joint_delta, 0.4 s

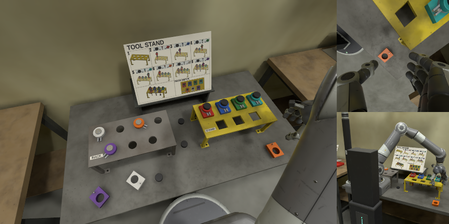R joints 26 35 -40 99 15 63 -53, 386 -468 211, 7 -1 -100, 72 -69 6, 79, tips 0 -52 176, 30 50 178, 0 50 178, -30 50 178. Torso joints 759. Base. Camera 222 151 839, 52 -14 -84, -27 -96 0

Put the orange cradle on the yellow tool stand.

R489532466528548473620501t500500500i500500500m500500500r500500500 B500500500
